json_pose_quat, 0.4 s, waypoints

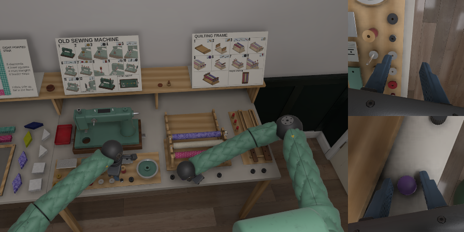R 603 52 20, 28 -41 -87, -83 -56 0, 42. L 576 455 166, 0 0 -100, -98 17 0, 44. Base. Camera -58 310 1391, 61 -10 -78, -11 -99 4
{"right": {"position": [0.603, 0.052, 0.020], "rotation": [0.122, 0.852, -0.455, 0.228], "gripper": 0.042}, "left": {"position": [0.576, 0.455, 0.166], "rotation": [0.001, -0.643, 0.766, -0.001], "gripper": 0.044}, "base": [0.000, 0.000, 0.000]}

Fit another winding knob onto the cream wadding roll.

{"right": {"position": [0.602, 0.051, 0.019], "gripper": 0.002}}
